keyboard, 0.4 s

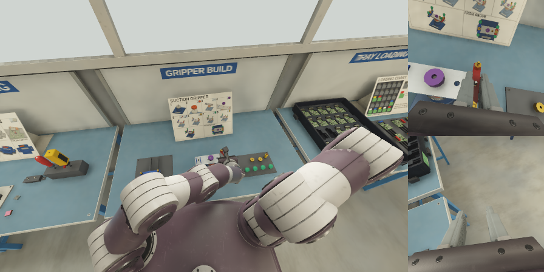R 490 691 166, 66 75 -5, -7 0 -100, 39. L 109 773 444, -13 61 78, 99 0 16, 15. Base. Camera 889, 0 80 60, 100 0 0

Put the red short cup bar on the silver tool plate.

R> s1 L> d1 f2 x15
